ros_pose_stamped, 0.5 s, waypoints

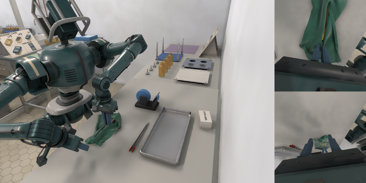R 416 -248 930, -15 55 -82, -96 -27 0, 50. L 371 -63 910, 0 0 -100, -98 -21 0, 8. Base. Camera 933 -485 1440, -57 67 -48, 77 63 -5
right_pose: {position: {x: 0.4157, y: -0.2475, z: 0.9305}, orientation: {x: -0.760, y: 0.578, z: 0.235, w: 0.180}}
right_gripper: {position: 0.0503}
left_pose: {position: {x: 0.3706, y: -0.0631, z: 0.9096}, orientation: {x: -0.779, y: 0.627, z: 0.001, w: 0.002}}
left_gripper: {position: 0.0080}
base: {forward: 0.0000, left: 0.0000, turn_left: 0.000}

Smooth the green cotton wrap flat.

right_pose: {position: {x: 0.4156, y: -0.2479, z: 0.9302}, orientation: {x: -0.760, y: 0.579, z: 0.235, w: 0.181}}
left_pose: {position: {x: 0.3707, y: -0.0628, z: 0.9036}, orientation: {x: -0.781, y: 0.625, z: 0.000, w: 0.002}}
left_gripper: {position: 0.0083}
base: {forward: -0.0006, left: 0.0001, turn_left: 0.000}
